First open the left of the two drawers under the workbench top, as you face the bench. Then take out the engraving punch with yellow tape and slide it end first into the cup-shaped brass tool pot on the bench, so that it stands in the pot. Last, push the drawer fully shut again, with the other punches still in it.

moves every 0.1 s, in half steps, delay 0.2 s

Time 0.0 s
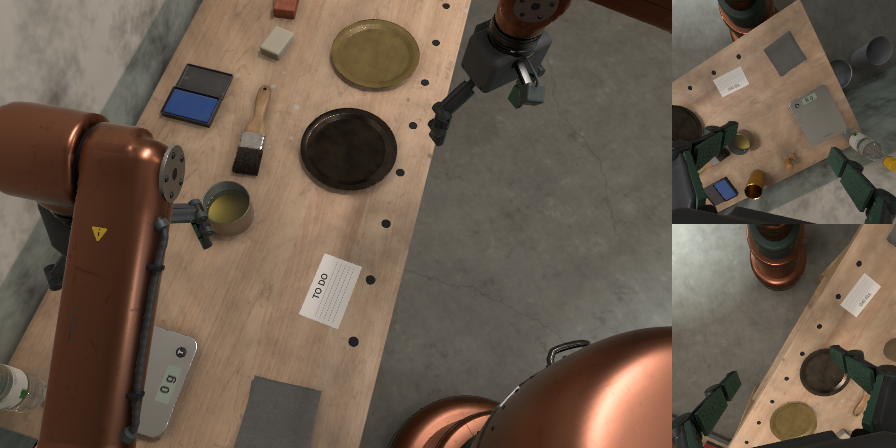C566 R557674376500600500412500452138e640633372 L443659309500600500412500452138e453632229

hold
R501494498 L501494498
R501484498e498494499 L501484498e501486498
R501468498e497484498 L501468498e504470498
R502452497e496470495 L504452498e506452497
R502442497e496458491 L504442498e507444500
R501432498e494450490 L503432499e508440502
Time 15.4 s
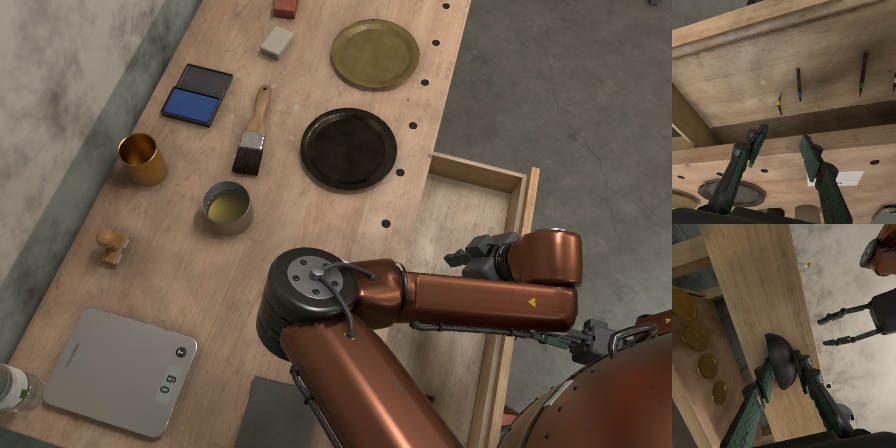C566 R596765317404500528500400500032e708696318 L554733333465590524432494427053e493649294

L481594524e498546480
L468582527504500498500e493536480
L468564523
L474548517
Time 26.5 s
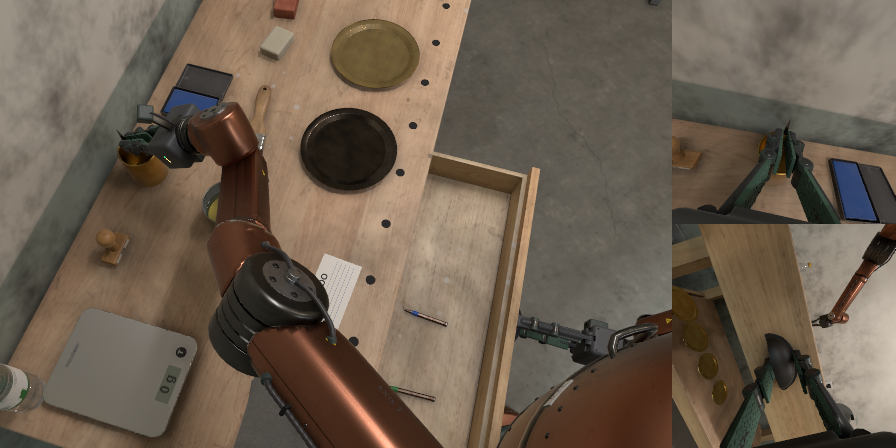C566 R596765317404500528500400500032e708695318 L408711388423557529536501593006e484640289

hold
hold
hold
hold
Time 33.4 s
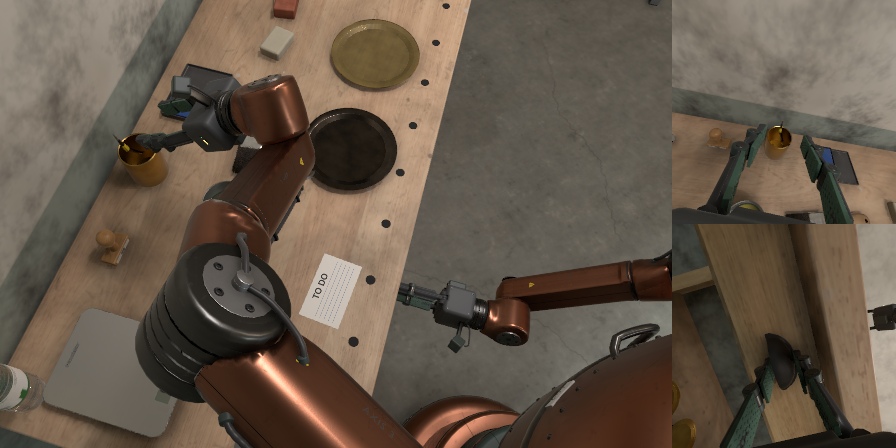C566 R527765337404499528501400500032e658711325 L430684380423557529536501593060e475610280

R495502504500500500524
R499502502
R517500494
R543498486500500500520
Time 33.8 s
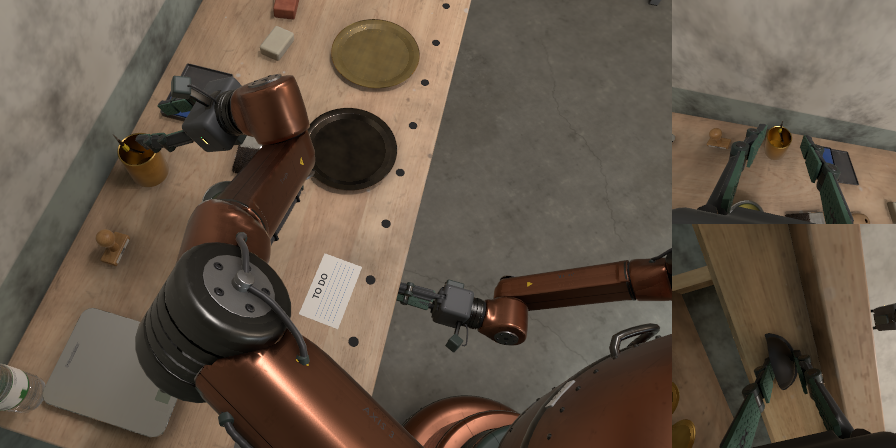C566 R526766338404500528500400500035e657711325 L430684380423557529536501593060e475610280

R573498478 L501498498
R595498472500500500511
R605500467
R603500467500500500511
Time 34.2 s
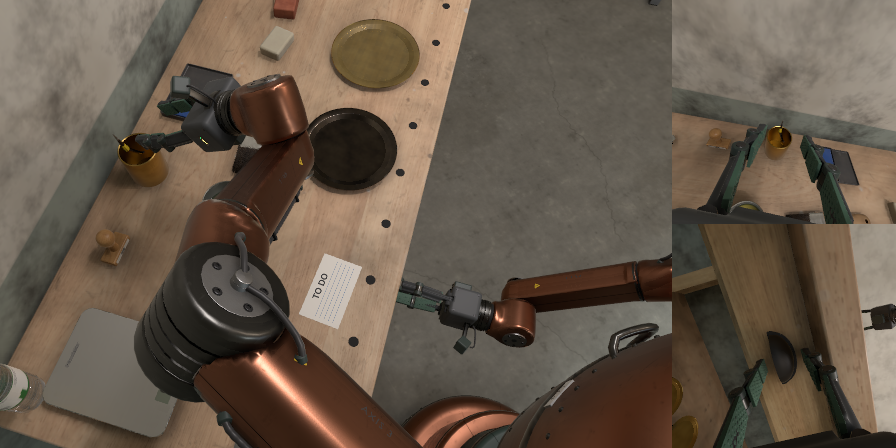C566 R532766336404500528500400500061e663711325 L429684380423557529536501593061e475610280

R586498472
R565498480
R538498487
R516500496
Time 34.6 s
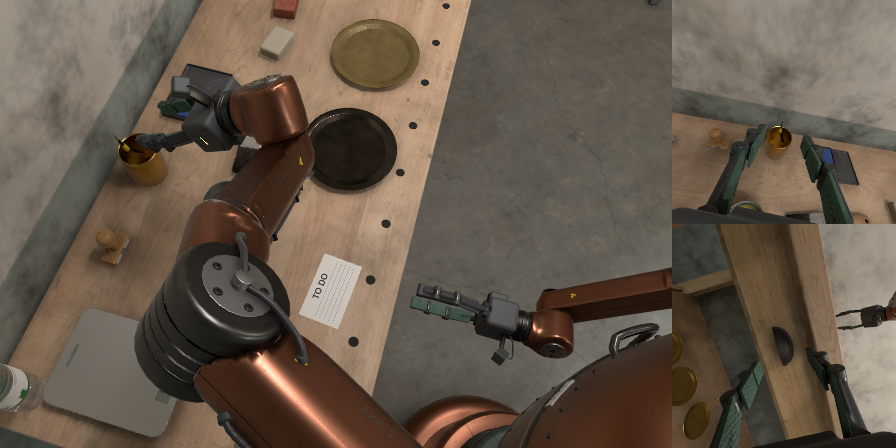C566 R550766331404501528499400500075e678708323 L429684380423557529536501593060e475610280

hold
R500500500
hold
hold
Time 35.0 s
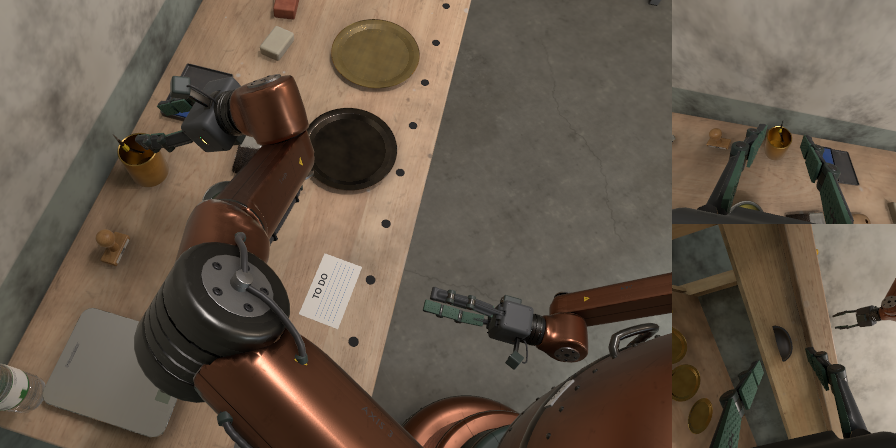C566 R555766330404500528500400500075e682707322 L429684380423557529536501593060e475610280

hold
hold
hold
hold
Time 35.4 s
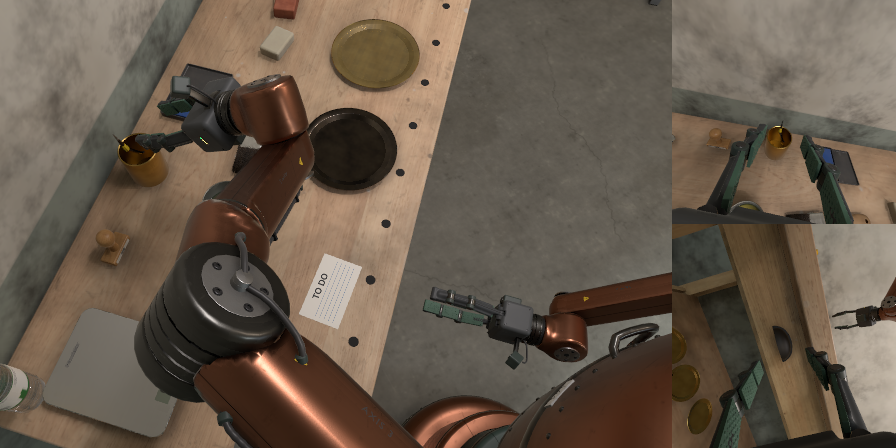C566 R554765330404500528500400500075e682707322 L429684380423557529536501593060e475610280

hold
hold
hold
hold
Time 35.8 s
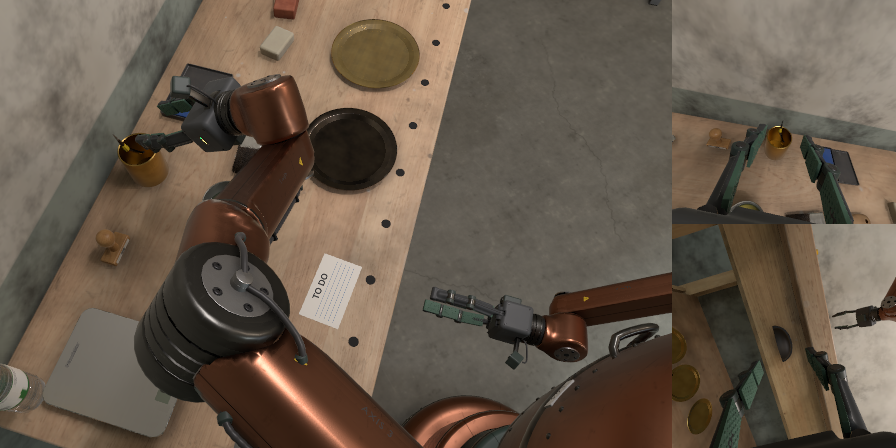C566 R554765330404500528500400500075e682707322 L429684380423557529536501593060e475610280

done
